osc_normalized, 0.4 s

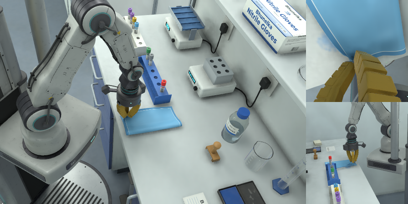R 224 258 26, 0 0 -100, 60 -80 0, 1. Camera 528 -373 929, -21 62 -75, 88 45 13

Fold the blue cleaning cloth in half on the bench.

[0.002, -0.019, -0.005, 0.000, 0.000, 0.000, 0.97]
